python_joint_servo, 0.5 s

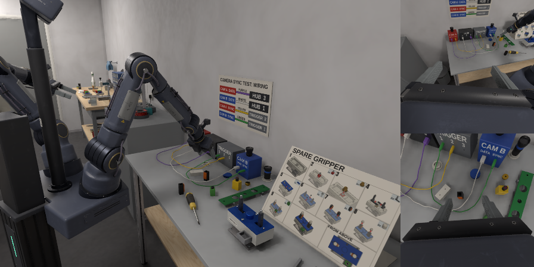R joints -6 19 -33 114 46 13 108, 499 -355 1028, 58 2 -81, 3 -100 -1, 66. L joints 25 -31 -29 113 38 86 77, 250 341 1284, 69 -58 -43, -66 -75 -5, 110. Torso joints 590. Base. Camera -452 -1004 1497, 77 56 -30, 59 -81 0
right.servo_j([-0.102, 0.338, -0.583, 1.992, 0.804, 0.233, 1.881])
right.gripper.move(0.066)
left.servo_j([0.439, -0.544, -0.501, 1.965, 0.656, 1.503, 1.339])
left.gripper.move(0.110)
torso.move(0.590)
base.move(0.000, 0.000, 0.000)

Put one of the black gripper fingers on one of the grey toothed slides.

right.servo_j([0.363, 0.402, -0.020, 2.015, 1.083, 0.018, 1.517])
